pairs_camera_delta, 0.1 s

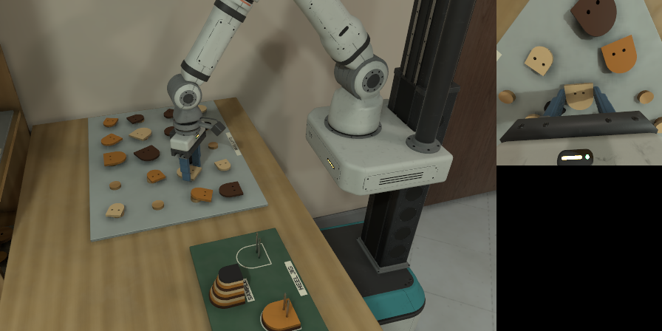R -150 10 1155, 0 82 57, -31 55 -78, 53. Base. Camera 709, 0 -81 -58

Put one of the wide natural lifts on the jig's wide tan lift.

position x=+0 y=-5 z=-4 grip=-10 | base forward=+0 left=+0 turn_left=+0.0
